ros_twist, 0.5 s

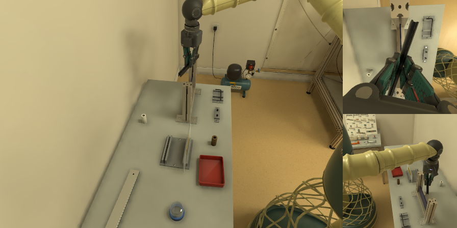R 781 -332 275, 1 1 -100, -99 14 -1, 12. Base. Camera 530 510 799, 28 -65 -71, -93 -36 -3

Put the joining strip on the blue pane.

twist: {linear: {x: -0.008, y: -0.015, z: -0.197}, angular: {x: 0.00, y: 0.00, z: -0.03}}
gripper: {position: 0.000}
cmd_vel: {linear: {x: 0.000, y: 0.000}, angular: {z: 0.000}}
